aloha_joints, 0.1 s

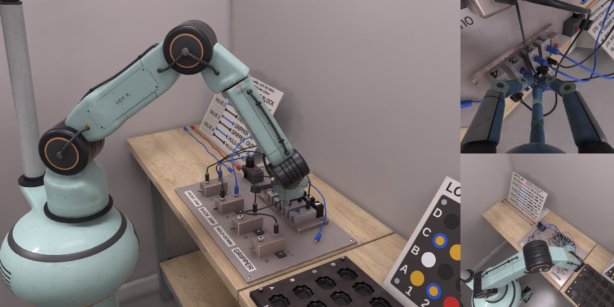R joints 43 43 102 69 56 -128, 500 -219 100, 54 52 -66, 62 29 73, 8, tips 0 -15 146, 9 5 147, -9 6 147. Torso joints 318. Camera -279 -1015 755, 53 73 -44, 81 -59 -2
[0.750, 0.752, 1.782, 1.209, 0.986, -2.238, 0.05, 0.000, -0.015, 0.146, 0.009, 0.005, 0.147, -0.009, 0.006, 0.147, 0.318]

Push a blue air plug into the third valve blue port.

[0.749, 0.755, 1.784, 1.213, 0.982, -2.244, 0.04, 0.000, -0.015, 0.146, 0.007, 0.004, 0.147, -0.007, 0.004, 0.147, 0.318]
